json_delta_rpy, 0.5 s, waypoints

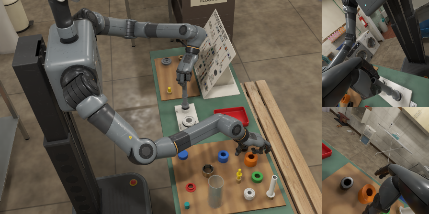R 695 -267 78, 0 0 -100, 100 -1 0, 96, tips 17 -13 122, 29 106 124, 6 107 124, -13 40 67. L 481 97 196, -2 -7 -100, 58 81 -7, 16, tips 15 -29 124, 25 -61 125, 6 -62 125, -14 -42 56. Base. Camera 282 -1166 1310, 4 71 -70, 99 -14 -8

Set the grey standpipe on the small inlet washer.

{"right": {"position": {"x": -0.2, "y": -0.4, "z": -0.1}, "rotation": {"roll": 0.1, "pitch": -0.2, "yaw": 0.2}, "thumb": {"thumb_x": -0.2, "thumb_y": -0.1, "thumb_z": 0.0}, "index": {"index_x": -0.3, "index_y": 0.4, "index_z": 0.2}, "middle": {"middle_x": 0.0, "middle_y": 0.2, "middle_z": 0.0}, "ring": {"ring_x": -0.1, "ring_y": 0.0, "ring_z": 0.1}}, "left": {"position": {"x": -1.7, "y": -1.2, "z": -0.7}, "rotation": {"roll": -0.2, "pitch": 1.0, "yaw": 52.1}, "grip": 0.31, "thumb": {"thumb_x": 1.1, "thumb_y": 5.3, "thumb_z": 0.0}, "index": {"index_x": 1.1, "index_y": -7.8, "index_z": 0.0}, "middle": {"middle_x": 0.0, "middle_y": -8.7, "middle_z": 0.2}, "ring": {"ring_x": 0.0, "ring_y": 1.0, "ring_z": 5.0}}}
